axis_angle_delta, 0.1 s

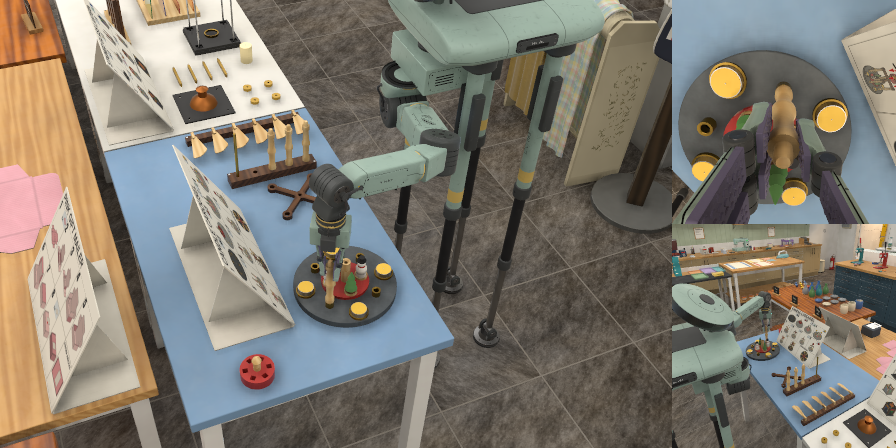R 628 462 145, -1 0 -100, 87 -50 -1, 18. Base. Camera 1093 1553 1430, -29 -66 -70, -93 38 2

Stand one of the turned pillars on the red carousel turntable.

position: 0.0 0.0 -0.4; gripper: 0.0
base: 0.0 0.0 0.0
